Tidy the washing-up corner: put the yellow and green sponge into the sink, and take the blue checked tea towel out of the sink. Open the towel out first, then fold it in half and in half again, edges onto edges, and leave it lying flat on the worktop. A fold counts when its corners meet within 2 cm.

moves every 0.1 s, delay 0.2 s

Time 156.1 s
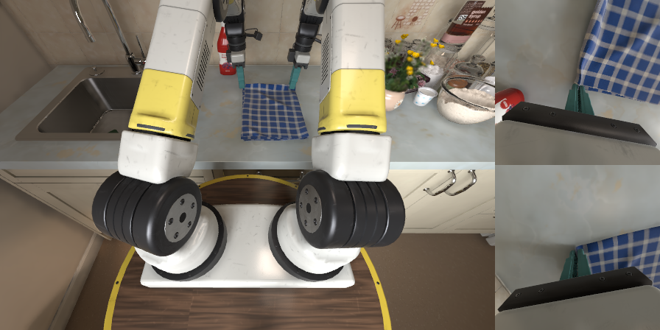C553 R547614449492600500499500400005e544513366 L494613449509600499500499400003e478515367 E500552

R500500500500500500512
R500499502500500500530
R500499502
R500499503
R500499506
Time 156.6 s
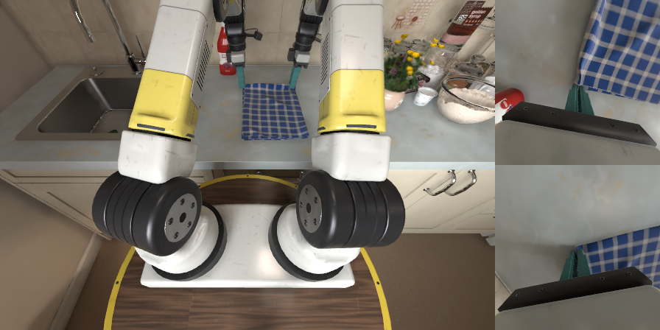C553 R547613450492600500499500400013e544514367 L494614449509600499500499400003e478515366 E500552

R499498510
R499498512
R500496512
R499478507
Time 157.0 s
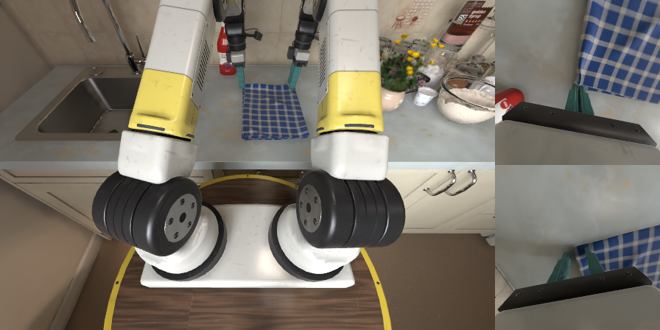C553 R547613454492600500499500400035e544518370 L494614449509600499500499400003e478515366 E500552

R497461499
R490461485
R481474471
R476486463
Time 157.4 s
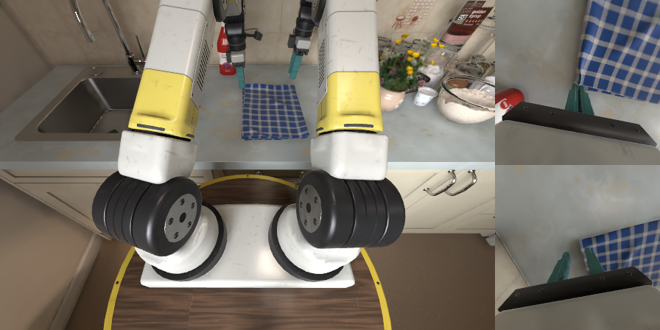C553 R546601454492600500499500400035e543514367 L494613449509600499500499400003e478515366 E500552

R474495459500500501478
R473499457
R473499457501500501500
R473499457
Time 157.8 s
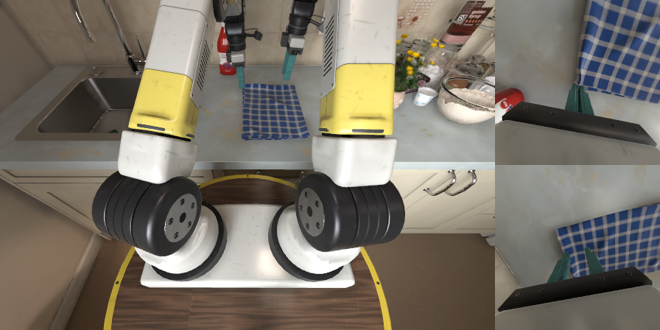C553 R535598437491600501499501400035e539498353 L494613449509600499500499400003e478515367 E500552

R473499457 L500500498501500500500
R473499458
R473499458500500501500
R473499457 L499499499
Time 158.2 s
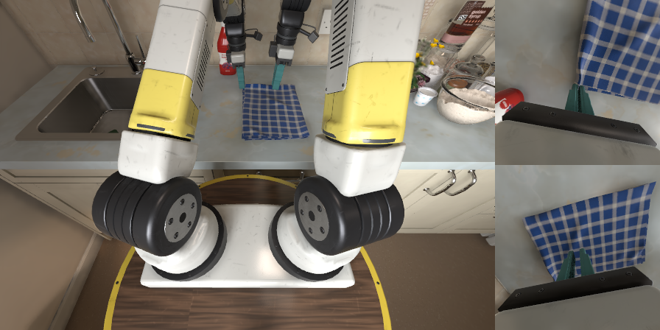C553 R523598419490600502499502400013e536487340 L494614449509600500500500400003e478515366 E500552

R473499457500500501500
R473499458500500501500
R474499458500500501500
R474499457500500501500
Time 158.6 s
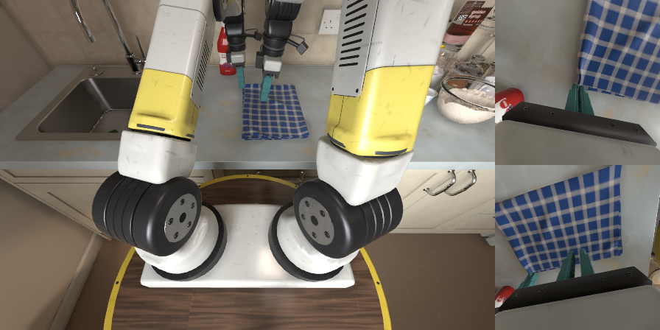C553 R511598401489599503499503400013e535481327 L494614449509600500500500400003e478515366 E500552

R474501459
R479514467500500501500
R485525476
R492518487500500501500
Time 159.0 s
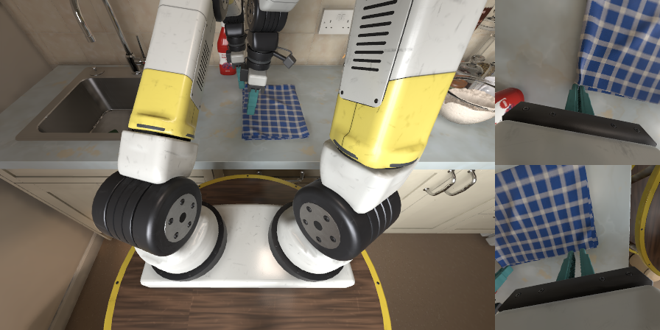C553 R500600384488599503499503400013e535477319 L494613449509600500500500400003e478515367 E500552

hold
R500499499
hold
R500501499
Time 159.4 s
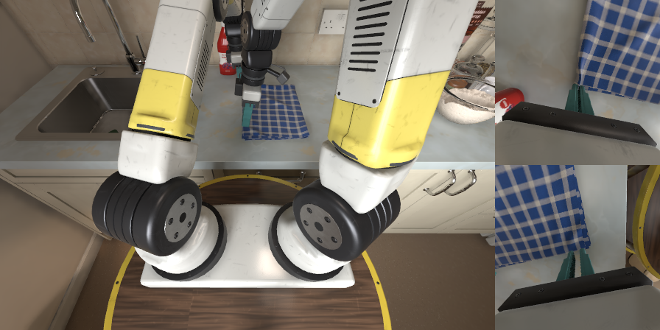C553 R498605381487599504499503400013e534477319 L494614449509600500500500400003e478515367 E500552

R500509499
R501517499
R501518500
R502516499
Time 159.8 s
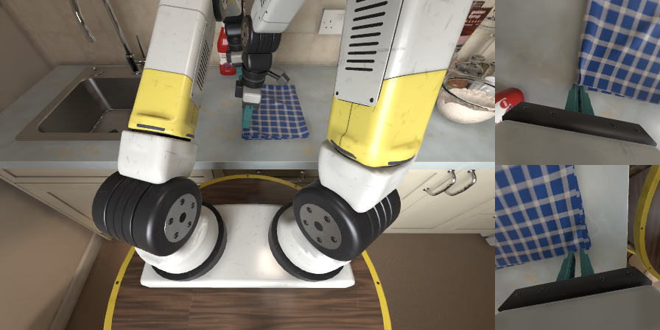C553 R498609381487599503499503400013e532478322 L494614449509600500500500400003e478515367 E500552

R502512499
R501508498
R500503497
R501501495
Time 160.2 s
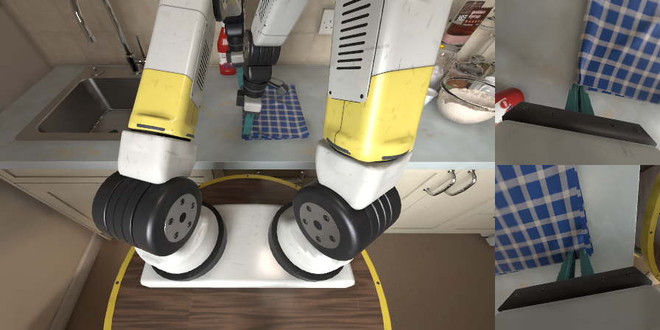C553 R499615381487599503499503400013e531480326 L494614449509600500500500400003e478515366 E500552

R501501494
R501501494
R501501494
R502501494
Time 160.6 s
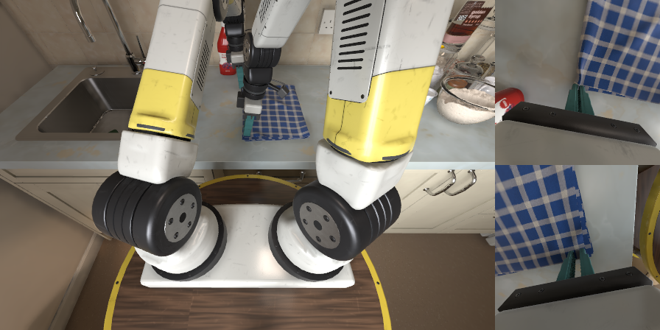C553 R499615380487599504499504400013e531480325 L494614449509600500500500400003e478515367 E500552

R501501495
hold
hold
R500502497499500496500
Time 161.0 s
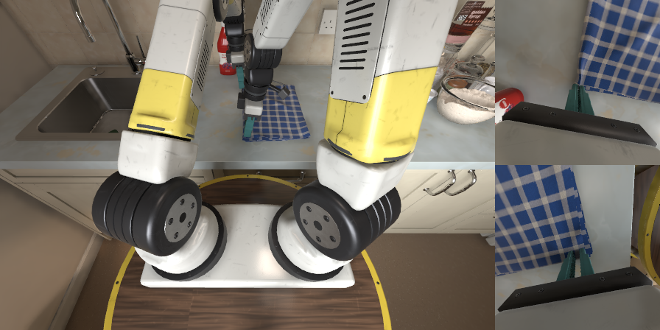C553 R500615379487599504499504400013e532479324 L494614449509600500499500400003e478515367 E500552

R500502496498500492500
R500502496497500491500
R500502497497500491500
R501502496
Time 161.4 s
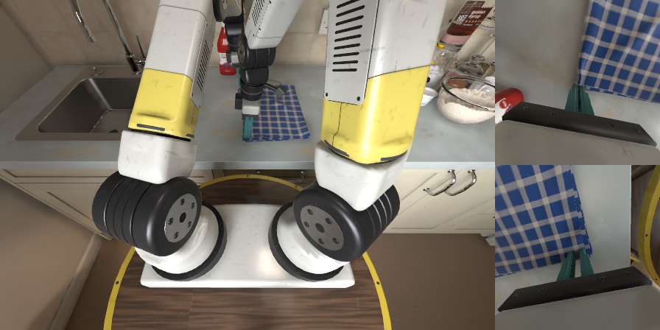C553 R500615378495600502499502400013e526480324 L494614449509600500499500400003e478515367 E500552

R501501495
R501501495
R501501495
R501501494
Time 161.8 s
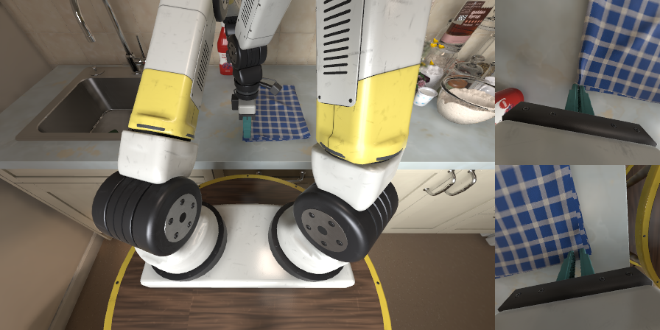C553 R500615378500600501499501400013e524480324 L494614449509600500499500400003e478515367 E500552

R500501494
hold
hold
hold
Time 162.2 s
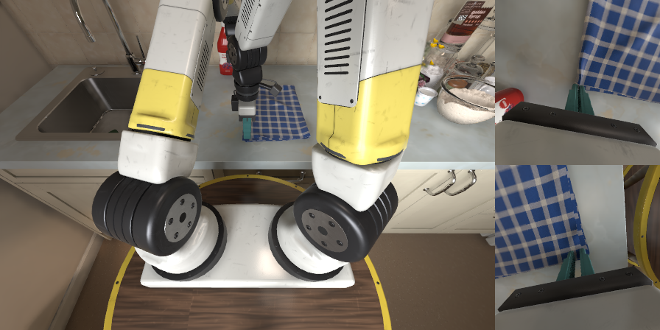C553 R500615377500600501499501400013e524480324 L494614449509600500499500400003e478515367 E500552

L500499500500500500512
L500499501500500500527
L499499501
L499499501501500500540
L498499500500500502534
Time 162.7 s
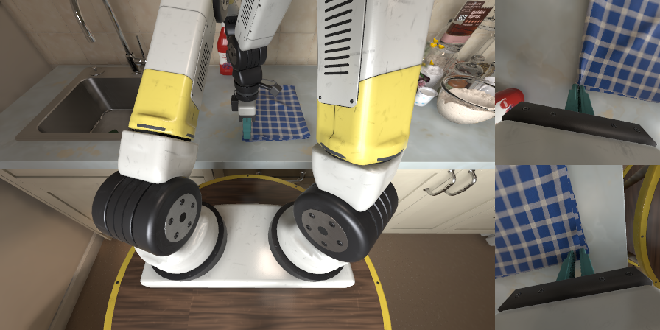C553 R500615377500600500499500400013e524480324 L494613450509600499499499400015e478516367 E500552

L497499499500500505531
L497499500500500506500
L497498500500500505500
L498498499500500503500
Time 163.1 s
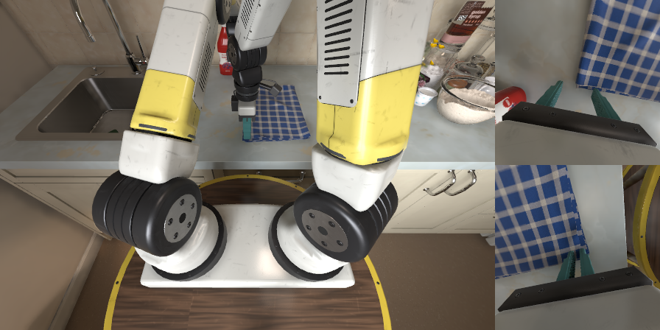C553 R500615376500600500499500400013e524480324 L493613450503600499499499400068e480516367 E500552

L499499499
hold
hold
L500501499
L500504499
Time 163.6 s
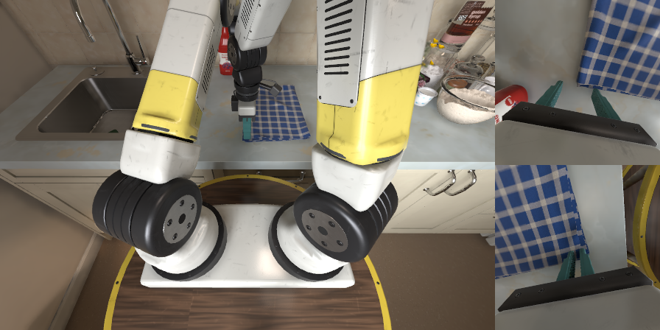C553 R500615376500600500499500400013e524480324 L493613450500600499499499400068e481517367 E500552

L501505498
L501505498
L501504499
L501504499
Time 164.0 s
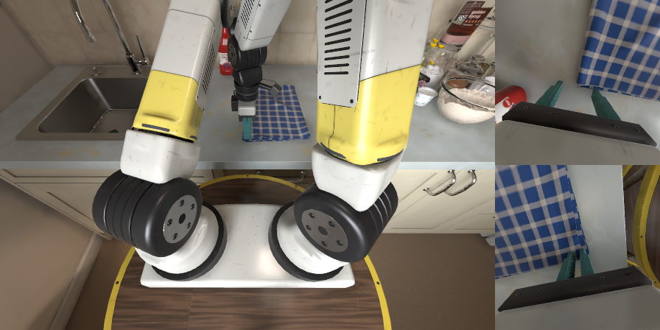C553 R500615376500600500499500400013e524480324 L493615450500600499499499400068e482518368 E500552

R501501497
R501501496
R500501495 L500502499
R500501494
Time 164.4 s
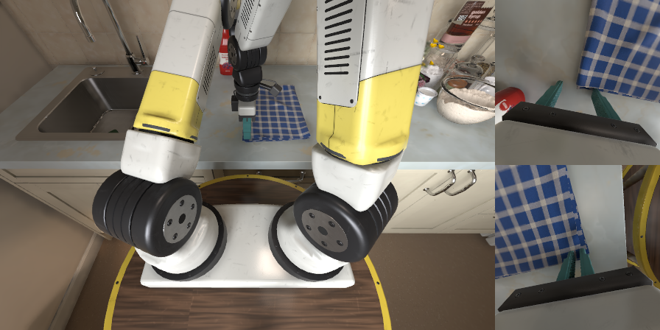C553 R500615376500600500499500400013e524480324 L493616450500600499499499400068e482518368 E500552

R501501494
R501501495
hold
R500501497
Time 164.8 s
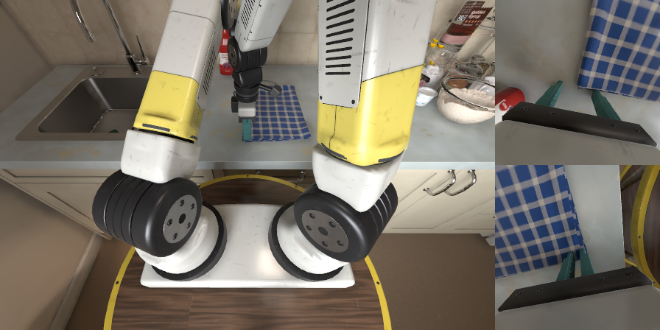C553 R500615375500600500499500400013e524480323 L493616450501600499499499400068e482518368 E500552

hold
hold
L501496499
L502491499e498498499
L502491499e494498500
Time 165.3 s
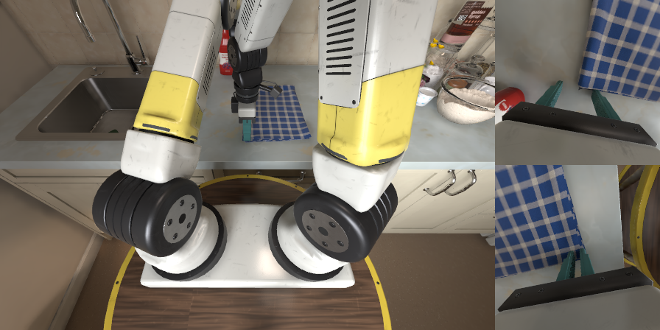C553 R500615375500600500499500400013e524480323 L493615450501600499499499400068e482518368 E500552

Le491500502
L500499499501500500492e490502503
L506499500e496505504
L518499502500500500487e506510505
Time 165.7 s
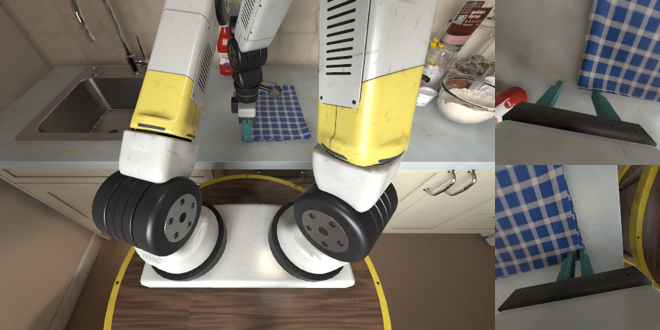C553 R500615375500600500499500400013e524480323 L494614450500600500499500400068e478517368 E500552

L519499504e508514507
L511500505e503514508
L502500504e497510507
Le493507506
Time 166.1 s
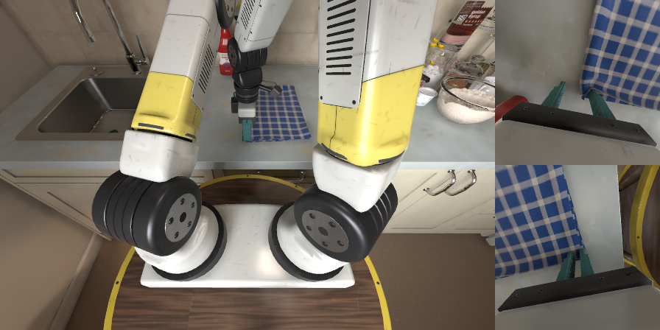C553 R499615374500600500499500400013e524480323 L500613452500600499499499400055e480520370 E500552

Le491505505
L501499500500500500495
L501499503e497509506
L502500506e499512507
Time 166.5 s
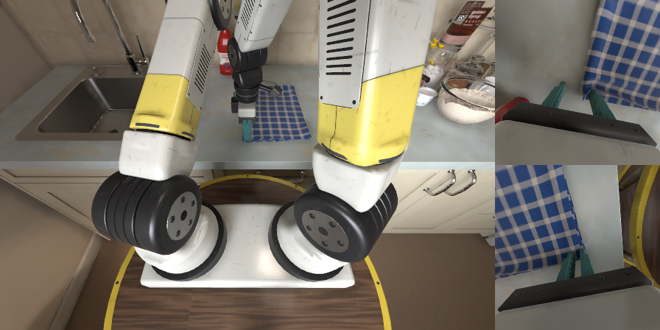C553 R500615375500600500499500400013e524480323 L500614453500600499499499400055e477522371 E500552

L500501507e500513507
L501501506
L500502506
L500501506
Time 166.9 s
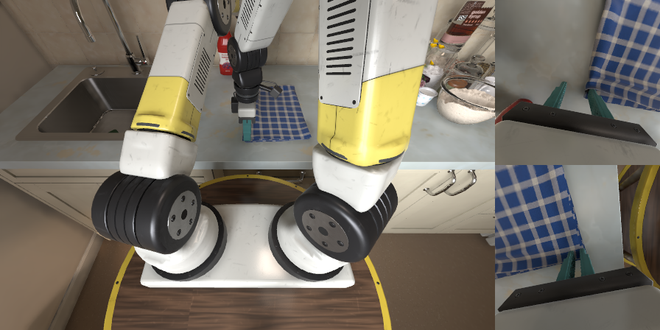C553 R500615375500600500499500400013e524480323 L500614456500600499499499400051e477526373 E500552

hold
hold
hold
hold
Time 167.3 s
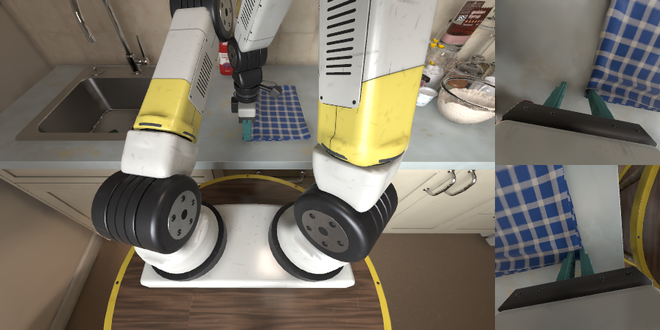C553 R500615375500600501499501400014e524480323 L500615457500600499499499400051e478528375 E500552

R501493497 L498487501501500500505
R501483497499500499512 L496474499501500500510e492493498
R504469499 L490467491501499500500e486480492
R509458499500499500525 L482468483501499500517
R519458500501495499500 L476472476501497498500
R529464501501490498538 L473477472500495497505
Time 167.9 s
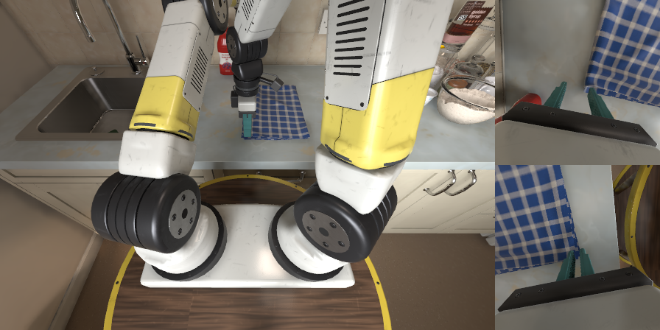C553 R501605374501600500500500400013e531476314 L497604455500600500500500400060e472519370 E500552

R537472502500487498500 L472479471500495496500
R542479502500486497516 L472479471500495496506
R544481502501485497500 L471478471500494496500
R545481502501485497513 L471478471500494496500
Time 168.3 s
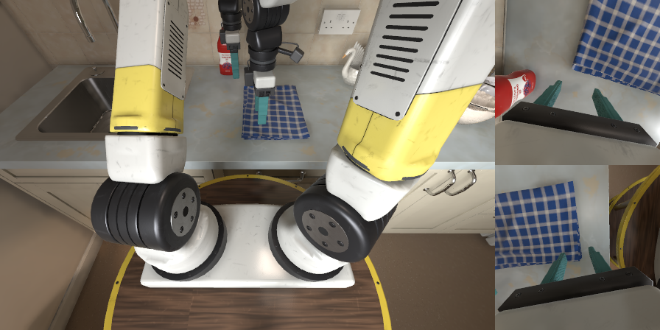C553 R515591375502600501515501401061e542474305 L485594444505600501507501400078e461502358 E500552

R545481502501485497500 L472479471500495497500
R544481503501485497504 L472479472500495497500
R544481503501485497500 L472479471500494496500
R544481502501485497500 L471479471500494496503
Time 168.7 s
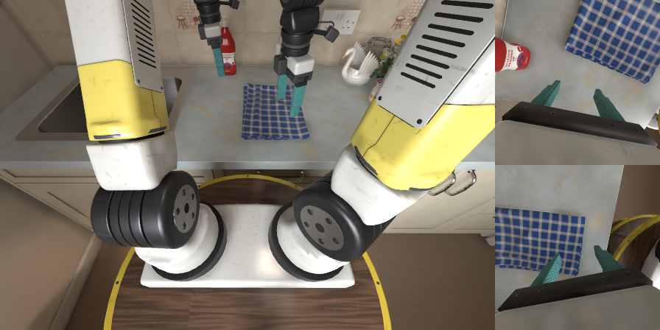C553 R534583376506600504538502407080e551473298 L473585432510599503515501401078e452491344 E500552

R544481502501485496500 L471479471500495496500
R544481503501485496500 L474480473500495497500
R544481502501485497500 L484488483499497498500
R541482502501486497500 L495496494
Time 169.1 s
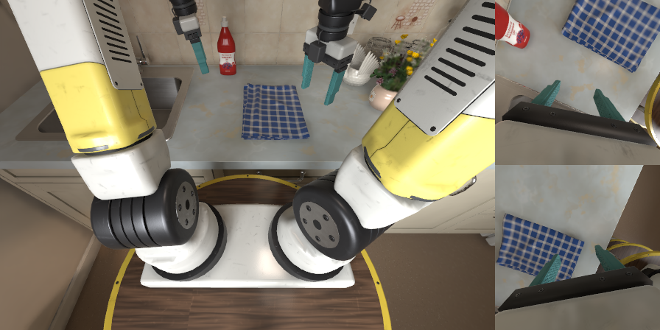C552 R554574378509599507558501419080e557473291 L460576420516599505524501403078e445483330 E500552

R525490501501492498500
R508497500
hold
hold
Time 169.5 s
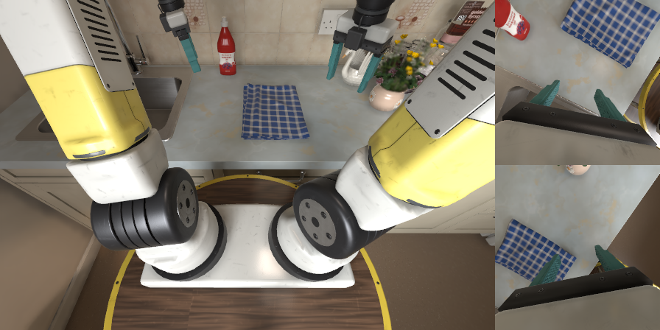C552 R567569379510599510570500429080e559474288 L458574417517598504525499403081e444483329 E500552

L500499499
hold
hold
L510506505500492501494
L520513511499484501489
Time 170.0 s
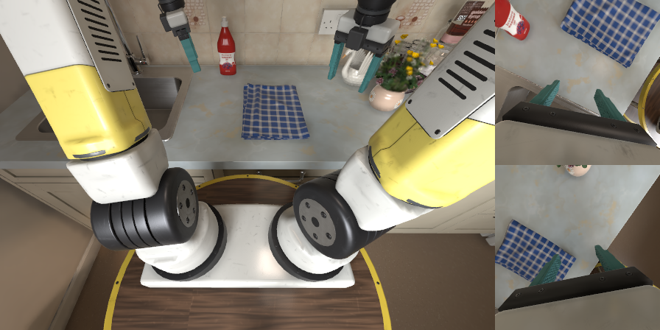C552 R567569379510599510570500429080e559474288 L458574417517598504525499403081e444483330 E500552

L524515512498482502500
L524515513498482502483
L524515513498482502500
L523515513498482501491
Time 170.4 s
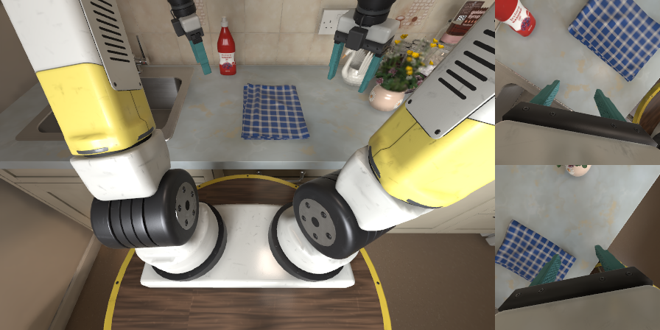C553 R567569379510599510570500429080e559474288 L466579422514599505546498411080e450485336 E500552

L524514512498482501500
L524514513499482502494
L524515513499482502500
L523515513498482501495
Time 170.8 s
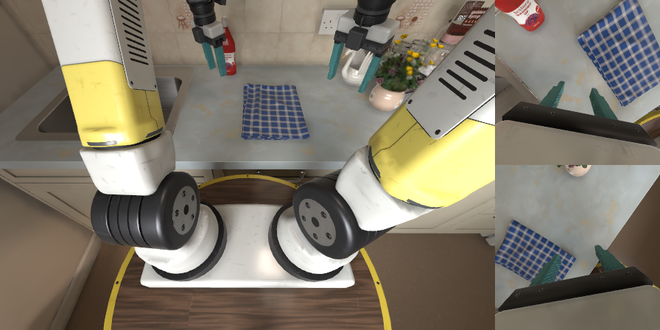C553 R567569379510599510570500429080e559474288 L477586428510599505569496427054e458489343 E500552

L524515513498482501500
L524515513499482502495
L524514513499482502500
L523514513498482501500
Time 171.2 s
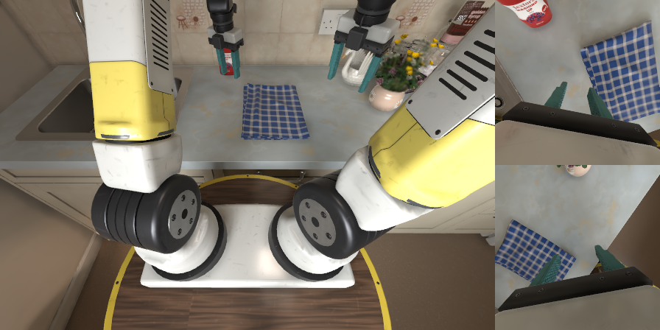C553 R567569379510599510570500429080e559474288 L487593434506600504586497449044e467496351 E500552

L524515513498482501500
L523515513499482502500
L524514513499482502500
L524515513498483501500
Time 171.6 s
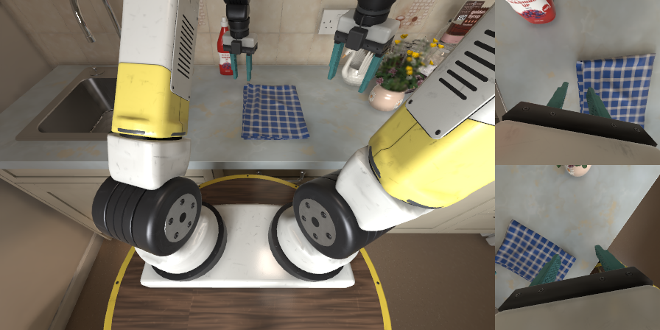C553 R567569379510599510570500429080e559474288 L498600440503600502597498475044e477504358 E500552

L524519513499487501500
L522524513500491501500
L514525508
L504522502500499499503
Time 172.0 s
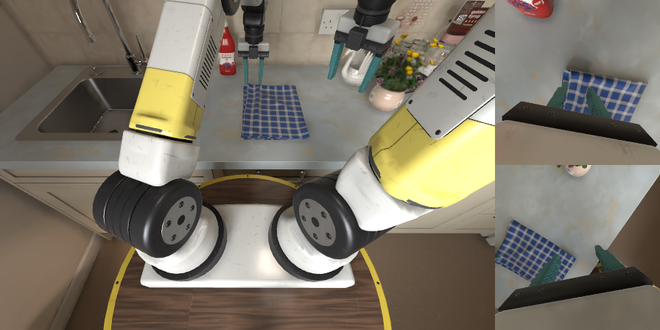C553 R567569379510599510570500429080e559474288 L508608447500600500600500497044e486517366 E500552

L498511499
L497503498500500500508
L496501499
L496501499501500500505
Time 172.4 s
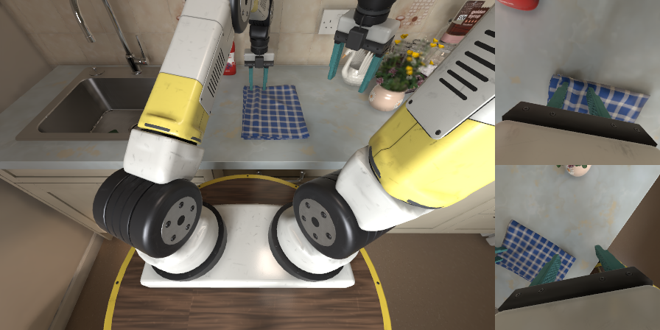C553 R567569379510599510570500429080e559474288 L511615448500600500600500500044e487520367 E500552

R499499499 L495501499
L496501499
hold
hold
